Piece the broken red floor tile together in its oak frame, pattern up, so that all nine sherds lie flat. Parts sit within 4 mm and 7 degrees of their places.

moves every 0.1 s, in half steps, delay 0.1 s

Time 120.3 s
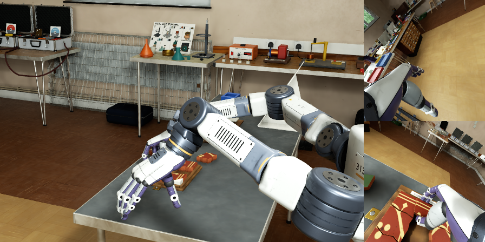C518 R477666628493598483408500538042t515518624i524574625m507575625r490543556l478542551e584602618 L485620466500600500596500528096t515512623i521394624m504394625r487393622l472396602e559586407

Rt500498500i500503500m500503500
Rm500504500
Rt500498500i500502500
Rt500497500i500504500m500505500r500498504l501498502
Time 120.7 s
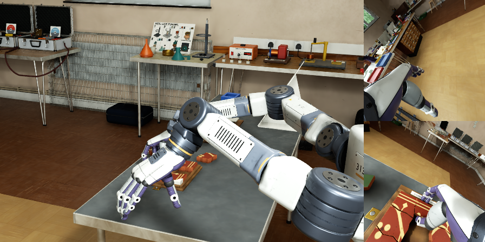C518 R477666628493598483408500538046t515516624i524577625m507578625r490543556l478542551e584602618 L485620466500600500596500528096t515512623i521394624m504394625r487393622l472396602e559586407

Ri500503500l500499503
Rm500502500r500498507l501498506
Rr500500504l500499503
R500496500m500499500r500500504
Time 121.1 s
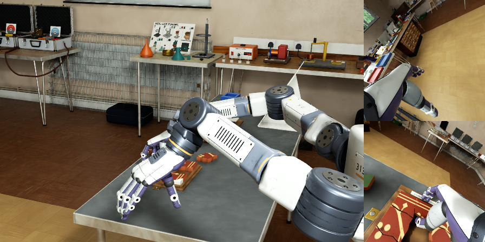C518 R477666628493598483408500538052t515514624i524580625m507582625r490541562l479540556e584602618 L485620466500600500596500528096t515512623i521394624m504394625r487393622l472396602e559586407

R500490500l500500502
R500480500r500500502
R500470500r500500502
R500472500l500500502
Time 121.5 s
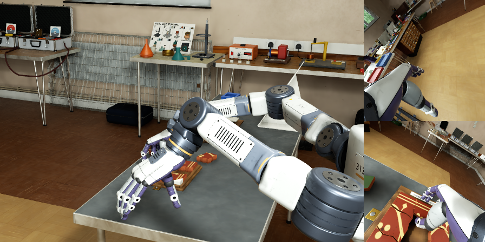C518 R477663628493598483408500538052t515514624i524580625m507581625r490541565l478540558e584601618 L485620466500600500596500528096t515512623i521394624m504394625r487393622l472396602e559586407

Rr500499501
R500498500
hold
R500500500
R500496500
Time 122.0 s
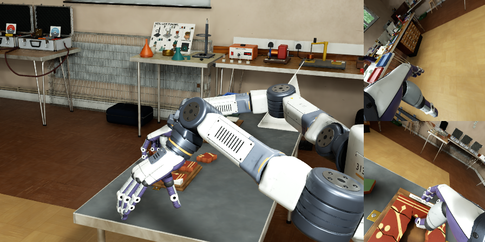C518 R477661629493598483408500538052t515514624i524580625m507581625r490540566l478540559e584600618 L485620466500600500596500528096t515512623i521394624m504394625r487393622l472396602e559586407

R500486500
R500478507500502500500t500499500i500501500m500501500
R501476523503512500500
R500480542503522500500t500497500i500502500m500502500
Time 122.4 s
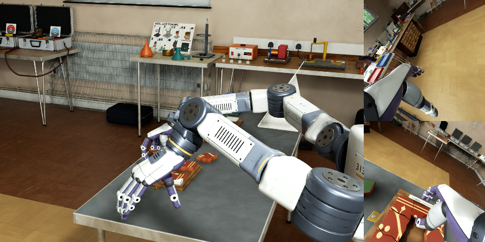C518 R477658629493598483408500539053t515513624i524581625m507581625r490540566l478540559e585600618 L485620466500600500596500528096t515512623i521394624m504394625r487393622l472396602e559586407

R499490556504530498500
R500500562504534498500t500497500i500503500m500502500
R499504566505536496500
R501504567505536496500t500498500i500503500m500502500
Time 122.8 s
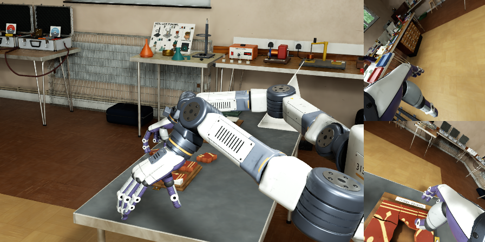C518 R477656641491599487418500558058t515510624i524583625m507583625r490540566l478540559e583603618 L485620466500600500596500528096t515512623i521394624m504394625r487393622l472396602e559586407

R499504566505536496500
R499502566505534496500t500498500i500502500m500503500
R499502566504536495500t500498500
R499502566504536495500t500497500i500502500m500503500
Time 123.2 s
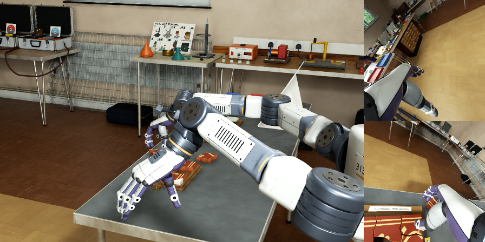C518 R477656655491599492435500576062t515508624i524586625m507586625r490540566l478540559e576613616 L485620466500600500596500528096t515512623i521394624m504394625r487393622l472396602e559586407

R500504564504536495500
R499506563505534496500t500498500i500502500
R499514556502530497500
R498520543502524497500
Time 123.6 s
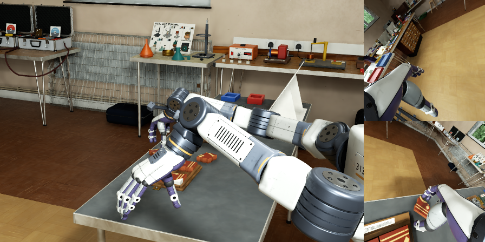C518 R477657668492600496456500590067t515506624i524588625m507588625r490540566l478540559e564620610 L485620466500600500596500528096t515512623i521394624m504394625r487393622l472396602e559586408

R498526523502514497500
R499524509
R499514502
hold
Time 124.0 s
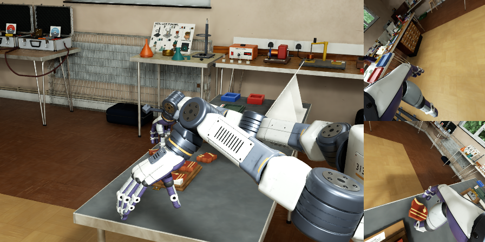C518 R477662672494600497464501593067t515506624i524588625m507588625r490540566l478540559e560621606 L485620466500600500596500528096t515512623i521394624m504394625r487393622l472396602e559586407

R498500499
R500500500
Ri500499500
R500504500
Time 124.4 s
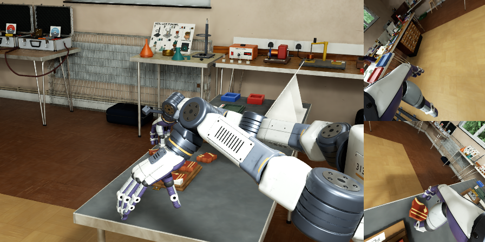C518 R477662672493600497463500593067t515506624i524588625m507588625r490540566l478540559e560621607 L485620466500600500596500528096t515512623i521394624m504394625r487393622l472396602e559586407

R500510500t500502500i500497500m500498500
R500518500t500505500
R502524501t500501500m500499500
R502526501502500501500t500504500i500497500m500498500
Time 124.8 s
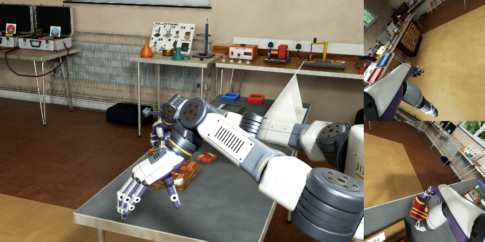C518 R477666672494600497463500593062t515509624i524585625m507586625r490540566l478540559e560622606 L485620466500600500596500528096t515512623i521394624m504394625r487393622l472396602e559586407

R502522501t500501500i500499500m500499500
R500512500m500498500
hold
hold
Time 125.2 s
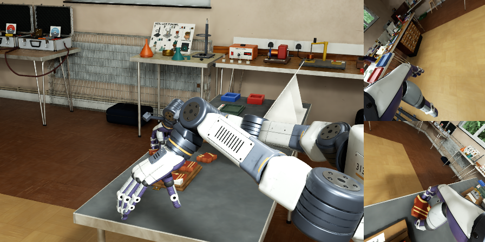C518 R477669672493600498463500593060t515510624i524584625m507585625r490540566l478540559e561624607 L485620466500600500596500528096t515512623i521394624m504394625r487393622l472396602e559586407

hold
Rt500505500i500495500m500495500
hold
Ri500495500m500495500
Rt500504500i500495500m500495500
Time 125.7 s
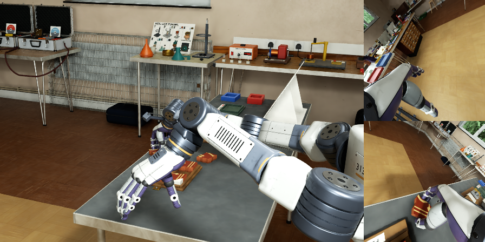C518 R477669672493600498463500593050t515514624i524579625m507579625r490540566l478540559e561624607 L485620466500600500596500528096t515512623i521394624m504394625r487393622l472396602e559586407

Rt500504500i500495500m500495500
Rt500499500i500499500m500501500
Rt500506500i499498500m500498500r500500499
Rt501515498i499494499m500494499r500500497l501500498
Rt501523495i499490498m499490497
Rr500500497l501500497
Rt501522495i499488498m500488497r500500497
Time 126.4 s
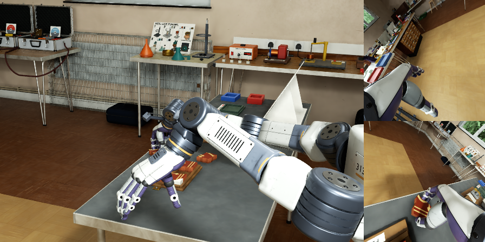C518 R477669672493600498463500593045t515517624i524577625m506577625r490540563l479540557e561624607 L485620466500600500596500528096t515512623i521394624m504394625r487393622l472396602e559586407

Rr500500497l500500498
Rr500500497l500500498
hold
Rr500501497l500501498
hold
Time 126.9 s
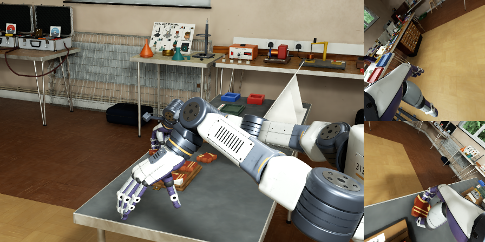C518 R477669672493600498463500593045t515516624i524576625m507577625r490540559l479540554e561624607 L485620466500600500596500528096t515512623i521394624m504394625r487393622l472396602e559586408

R500492500l500501498
R500482500
R500460500t502522496r500501499l500501498
R501442498
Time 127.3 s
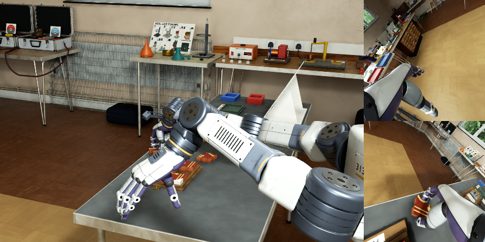C518 R477665672493600498463500593045t515516624i524576625m507577625r490541557l478541552e561622607 L485620466500600500596500528096t515512623i521394624m504394625r487393622l472396602e559586408

R509436484500494500500
R520444462500482500500r499501499
R529464442501472498500e600444557
R533484427500468500500
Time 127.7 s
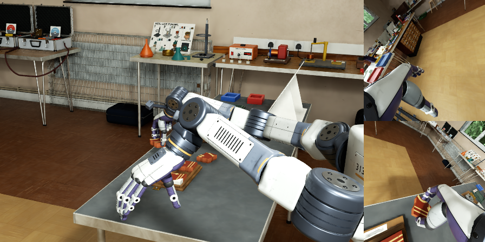C518 R480654666493600498454498589045t515516624i524576625m507577625r490542556l478542551e572616614 L485620466500600500596500527096t515512623i521394624m504394625r487393622l472396602e559586407

R537500418498466499500
R538506416498466499500
R538506419497466500500
R539506422496466499500
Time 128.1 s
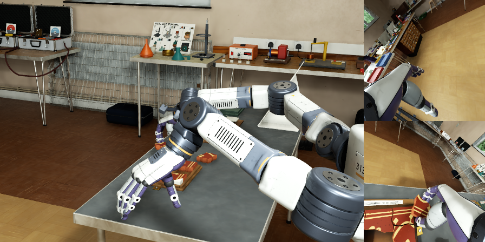C518 R487655650494600497435498576045t515516624i524576625m507576625r490542556l478542551e588593618 L485620466500600500596500528096t515512623i521394624m504394625r487393622l472396602e559586407

R539504425496466499500
R537504425497466500500
R537506425497468500500
R538506424498466499500
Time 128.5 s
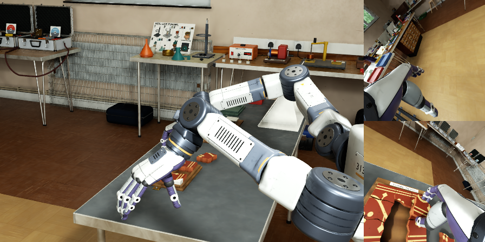C518 R495656635495600495419499558045t515516624i524576625m507576625r490542556l478542551e596583617 L485620466500600500596500528096t515512623i521394624m504394625r487393622l472396602e559586407

R534506429498468499500
R530510435500472500500
R520516455499480502500
R511522478
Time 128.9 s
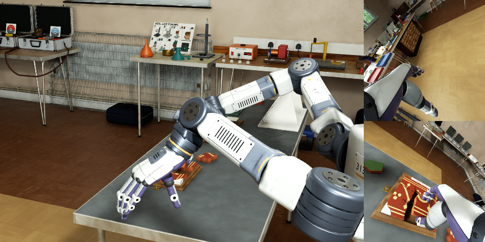C518 R501658622496600494409499542045t515516624i524576625m507576625r490542556l478542551e602578616 L485620466500600500596500528096t515512623i521394624m504394625r487393622l472396602e559586407

R504518495
R501510498498500499500
R500502500
hold
